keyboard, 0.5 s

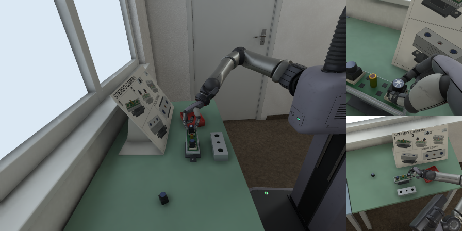R 39 381 566, -3 76 -65, -100 0 5, 6, tips 13 27 104, 12 55 105, 5 37 59, -8 34 53. Base. Camera 458, -5 49 87, 100 10 0

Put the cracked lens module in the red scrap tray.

> d5 r35 w39 e6 x6 thumb 0 1 0 middle 0 0 -3 ring 0 0 -3
